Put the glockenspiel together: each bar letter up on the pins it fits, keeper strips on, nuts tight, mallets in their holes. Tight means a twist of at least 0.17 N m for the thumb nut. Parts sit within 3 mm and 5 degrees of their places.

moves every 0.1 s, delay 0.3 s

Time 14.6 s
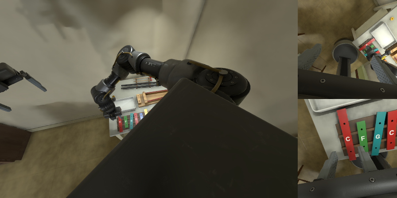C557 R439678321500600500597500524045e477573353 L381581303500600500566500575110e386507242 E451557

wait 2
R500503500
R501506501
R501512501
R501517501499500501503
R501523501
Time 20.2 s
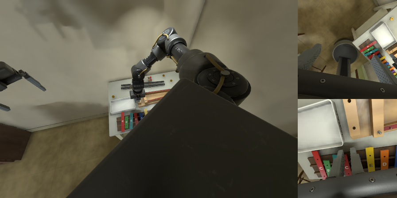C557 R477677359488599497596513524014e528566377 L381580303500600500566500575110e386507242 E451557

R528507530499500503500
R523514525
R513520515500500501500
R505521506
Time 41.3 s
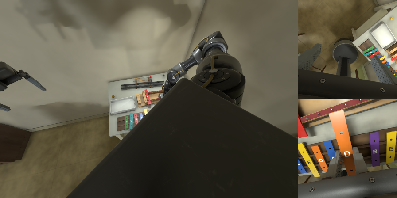C557 R529680356494600498597506524025e577566369 L381580303500600500566500575110e386507242 E451557

R468499533500500505500
R469499532499500504500
R472504527499500503500
R477509522500501503500
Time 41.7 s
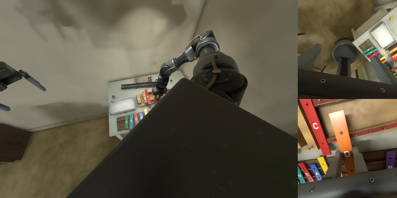C557 R516681370488599497596513524025e569567373 L381580303500600500566500575110e386507242 E451557

R486513513
R494515504
R499513500
R501508500
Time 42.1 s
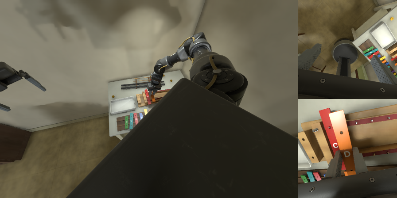C557 R505683381483598496596517523025e560569374 L381580303500600500566500575110e387507242 E451557

R501503500
hold
hold
hold
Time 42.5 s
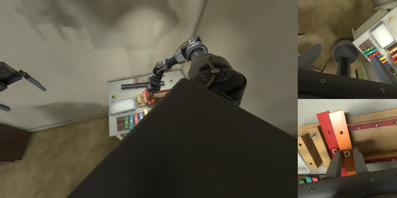C557 R504688381483598496596517523025e557573374 L381580303500600500566500575110e386507242 E451557

R500500500
hold
R500502501
R500503501
R500504501
R500504500
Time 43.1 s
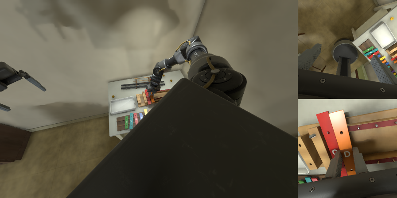C557 R504688381483598496596517523025e556573374 L381580303500600500566500575110e386507242 E451557

R500503499
R501502499
hold
hold
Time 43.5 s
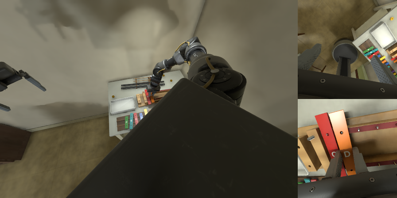C557 R504690382483598496596517523025e556574374 L381580303500600500566500575110e386507242 E451557

hold
R500499500500500500515
R500499500500499500512
hold
R500500500500500500500
hold
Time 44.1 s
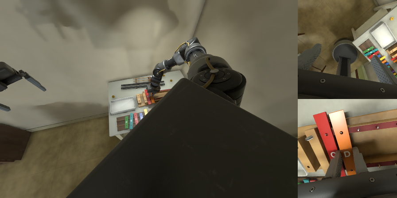C557 R504691382483598496596517523025e556575374 L381580303500600500566500575110e386507242 E451557

hold
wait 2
R500496499
R500491499
R500483499
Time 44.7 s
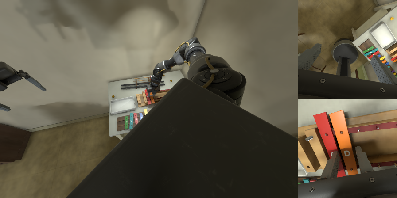C557 R504691382483598496596517524037e555575374 L381580303500600500566500575110e386507242 E451557

R499478495
R496481482500500499500e503488502
R494489467501500497500
R492495455501500495500
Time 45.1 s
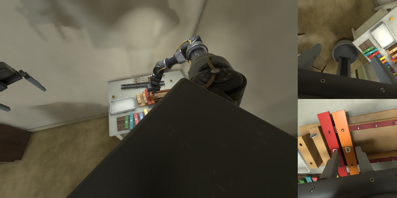C557 R504686381483598496596517524037e557573374 L381580303500600500566500575110e386507242 E451557

R491500449501500494500
R491501448501500494500
R491501448501500495500
R491501447501500495500e465514500
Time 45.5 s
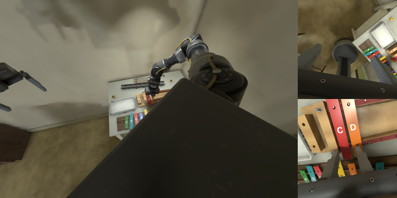C557 R502682367488599497596513524037e557571375 L381581303500600500566500575110e386507242 E451557

R492502448501499495500e459516498
R493508455501499495500e460519495
R494517464500500496500e466523491
R496524478
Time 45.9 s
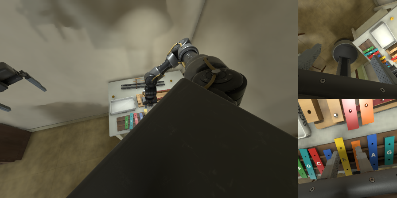C557 R498683346495600499597505524037e545576375 L381580303500600500566500575110e386507242 E451557

R499525492500500499500
R501519499
R500512500
R499505500
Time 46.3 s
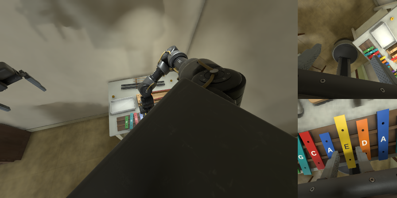C557 R496690333500600500597500524037e533584372 L381580303500600500566500575110e387507242 E451557

hold
hold
hold
hold
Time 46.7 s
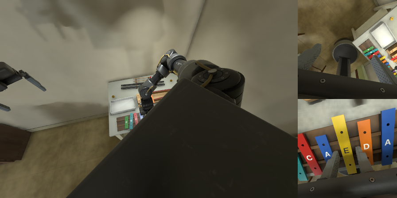C557 R496694333500600500597500525037e531588370 L381580303500600500566500575110e386507242 E451557

hold
R500502499
R499505499
R498509499500501500500
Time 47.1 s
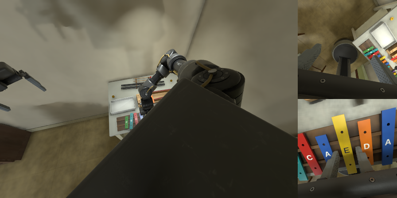C557 R496694333500600500597500525037e532588370 L381580303500600500566500575110e386507242 E451557

R498511499
R499510499
R500507499
R500504500
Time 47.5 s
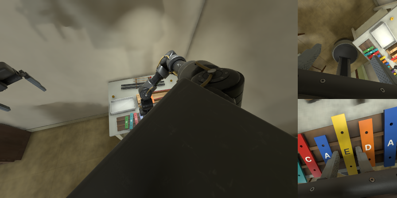C557 R495697333500600500597500524037e531589370 L381580303500600500566500575110e386507242 E451557

hold
hold
hold
R500499500501500500464
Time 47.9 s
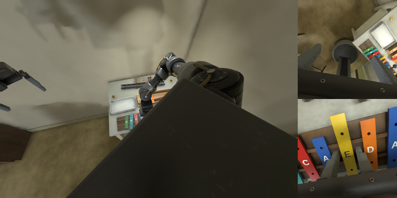C557 R495700333500600500597500524037e531591369 L381580303500600500566500575110e386507242 E451557

hold
hold
hold
hold
hold
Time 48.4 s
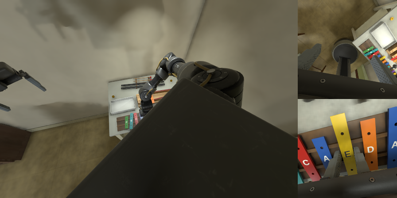C557 R495699333500600500597500524025e530591369 L381580303500600500566500575110e386507242 E451557

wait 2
R500498500
R500494500
R500487500
R500481501
R500474501
R501469503
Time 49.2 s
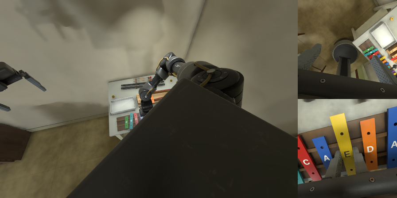C557 R495698333500600500597500524024e531591369 L381580303500600500566500575110e386507242 E451557

R504468513499500501500e512474511
R508473526499500502500
R512483537499500503500
R515492544499500504500
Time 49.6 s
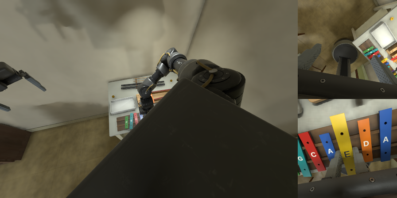C557 R495688333499600501597500524024e532585372 L381580303500600500566500575110e386507242 E451557

R517498546499500505500
R516499546499500505500
R515499545499500504500
R514499545499500504500
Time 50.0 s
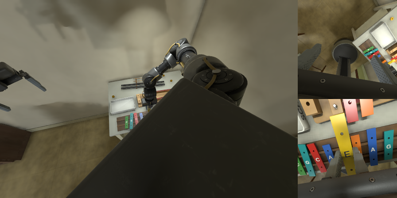C557 R500681347496600499597504524024e545575375 L381580303500600500566500575110e386507242 E451557

R514500546499501505500e520489498
R514500544499501505500
R512503538500500504500
R510508530500500503500
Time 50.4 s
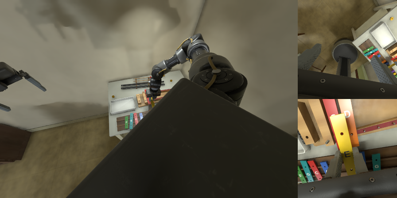C557 R506681366489599497597511524024e559570375 L381580303500600500566500575110e386507242 E451557

R506513518
R502516508
R500513500
R500509499
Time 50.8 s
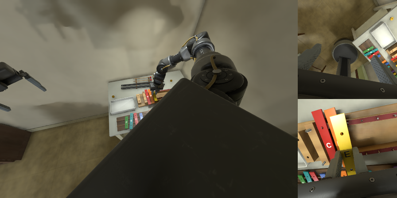C557 R511683382484599496596517523024e563569374 L381580303500600500566500575110e386507242 E451557

R500504499
hold
hold
hold
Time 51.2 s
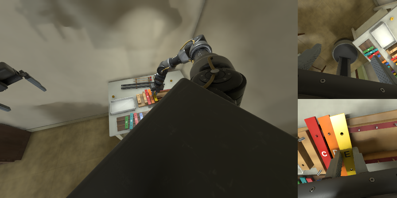C557 R512688384483598496596517523024e562572373 L381580303500600500566500575110e386507242 E451557

hold
R500500500
R500501500500499500500
R500503499
R500503499
R500503499
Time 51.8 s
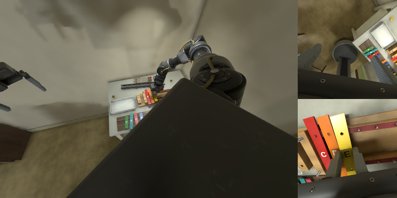C557 R512689384483599496596517523024e561572373 L381580303500600500566500575110e386507242 E451557

hold
R500501499
hold
hold
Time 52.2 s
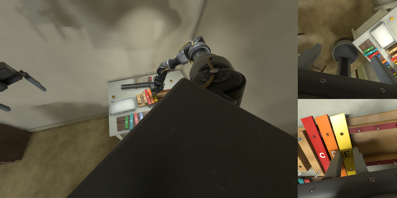C557 R512690383483598496596517524024e561573373 L381580303500600500566500575110e386507242 E451557

hold
R500500500500500500515
R500500500500500500512
hold
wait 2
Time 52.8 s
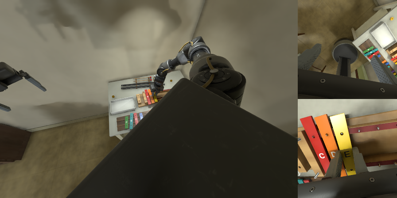C557 R512691383483598496596517524024e560573373 L381580303500600500566500575110e386507242 E451557

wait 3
R500496499
R500492499
R501485499
R504480498
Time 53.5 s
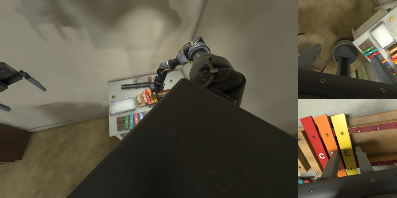C557 R512691383483598496596517524036e560573373 L381580303500600500566500575110e386507242 E451557

R516482493500500499500
R529488486500500498500
R541495481500500497500
R547499478501500496500
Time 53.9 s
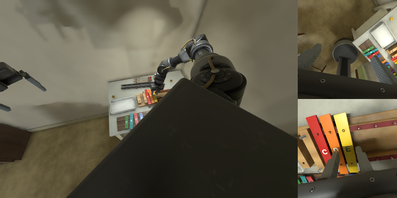C557 R512685383483598496596517524036e564570373 L381580303500600500566500575110e386507242 E451557

R549501476501500496500
R549501475501500496500
R548500476500500497500
R547500476500500497500
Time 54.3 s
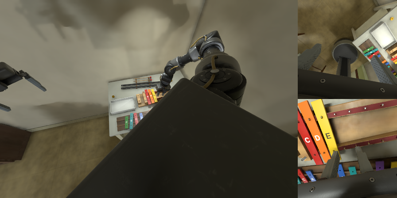C557 R527682376487599497596513524036e575566370 L381580303500600500566500575110e386507242 E451557

R547501477501500496500
R548502477501500496500
R548502477501500497500
R547504477501500497500
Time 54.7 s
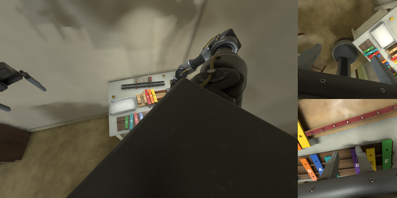C557 R545683367491600498597509524036e588562364 L381580303500600500566500575110e386507242 E451557

R540510480501500497500
R531517484500500497500
R517522491
R506523497
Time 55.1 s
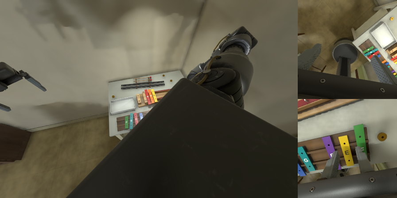C557 R564683358497600499597503524036e596557359 L381580303500600500566500575110e386507242 E451557

R501518499
R500511500
R500504500
hold
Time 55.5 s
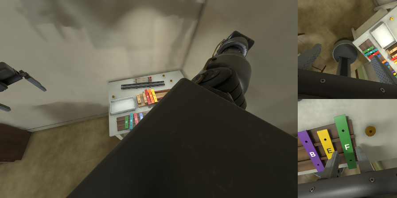C557 R575692352500600500597500524036e594562360 L381580303500600500566500575110e386507242 E451557

hold
hold
hold
R500500500
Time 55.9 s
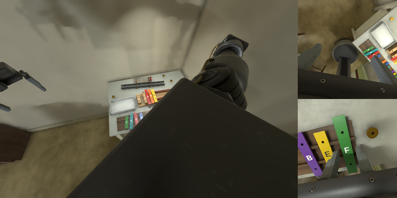C557 R575695352500600500597500524036e593565361 L381580303500600500566500575110e386507242 E451557

hold
R500502500
R499504500
R499508501501500500500
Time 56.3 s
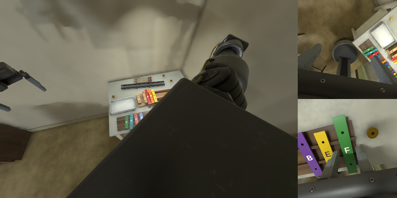C557 R575695352500600500597500524036e593565360 L381580303500600500566500575110e386507242 E451557

R499511501
R500510500
R500506499
R501502500
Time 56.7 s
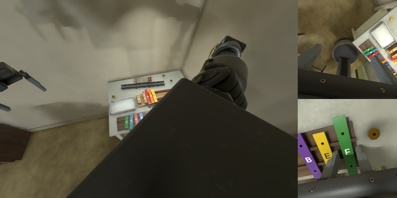C557 R575697353500600500597500524036e592566361 L381580303500600500566500575110e386507242 E451557

hold
R500500500
hold
hold
hold
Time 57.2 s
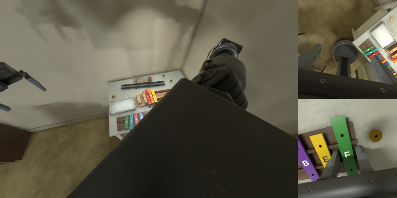C557 R575700353500600500597500524036e590569361 L381580303500600500566500575110e386507242 E451557

R500500500500500500464
hold
hold
hold
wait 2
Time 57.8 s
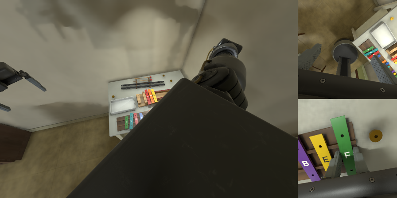C557 R575700353500600500597500524025e590569361 L381580303500600500566500575110e386507242 E451557

R499497500
R499494500
R500489500
R500484499
R500477499
R499472500
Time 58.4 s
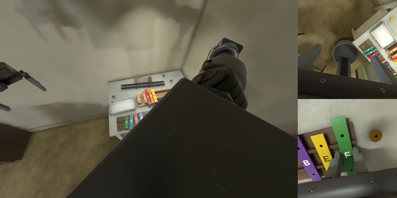C557 R575699353500600500597500524024e591568361 L381580303500600500566500575110e386507242 E451557

R493468504
R484468508499500501500
R473478515499500503500
R466490521499500503500
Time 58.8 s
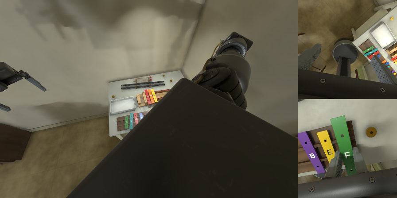C557 R575690353500600500597500524024e595561359 L381580303500600500566500575110e386507242 E451557

R461498524499500503500
R459500524499500503500
R459500523499500503500
R460499523500500504500
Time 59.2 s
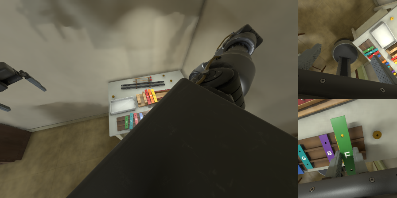C557 R565681359497600500597503524024e597556359 L381580303500600500566500575110e386507242 E451557

R460498523500500504500
R461499523500500503500e476509513
R461499523499500503500
R462499523499500503500
